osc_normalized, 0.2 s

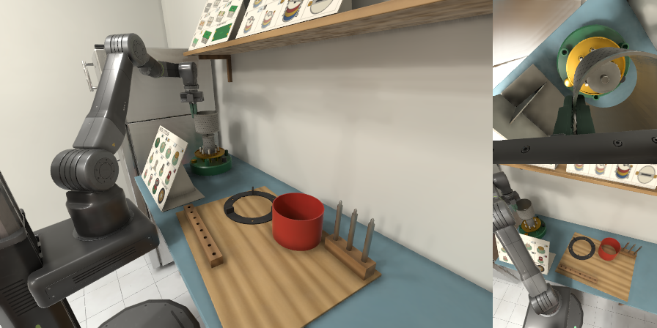R 625 330 308, 0 0 -100, 70 -71 0, 4. Base. Camera -14 -732 520, 63 67 -39, 72 -70 -4

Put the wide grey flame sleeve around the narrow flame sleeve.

[-0.003, 0.001, -0.066, 0.000, 0.000, 0.000, 1.00, 0.000, 0.000, 0.000]
